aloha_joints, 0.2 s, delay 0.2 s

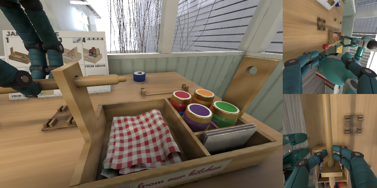R joints 103 21 -70 97 -84 89 -84, 339 103 180, 1 5 -100, 100 1 1, 9, tips 0 -13 145, 12 13 146, -12 13 146. L joints 23 98 -20 71 -22 103 -100, 341 464 264, -1 -86 -50, 0 -50 86, 57, tips 0 38 146, 12 -36 147, -12 -36 146. Torso joints 487. Base. Head -10 30. Camera 197 -16 229, 85 -15 -50, -17 -99 0
[0.396, 1.717, -0.352, 1.232, -0.381, 1.792, -1.742, 0.45, 0.000, 0.038, 0.146, 0.012, -0.036, 0.147, -0.012, -0.036, 0.146, 1.790, 0.373, -1.230, 1.693, -1.466, 1.554, -1.459, 0.07, 0.000, -0.013, 0.145, 0.012, 0.013, 0.146, -0.012, 0.013, 0.146, 0.487, 0.000, 0.000, 0.000, -0.173, 0.522]

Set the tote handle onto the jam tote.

[0.347, 1.678, -0.403, 1.242, -0.281, 1.767, -1.815, 0.46, 0.000, 0.038, 0.146, 0.012, -0.036, 0.147, -0.012, -0.036, 0.146, 1.790, 0.373, -1.229, 1.694, -1.465, 1.553, -1.457, 0.00, 0.000, 0.013, 0.132, 0.012, -0.013, 0.132, -0.012, -0.011, 0.134, 0.487, 0.000, 0.000, 0.000, -0.175, 0.522]
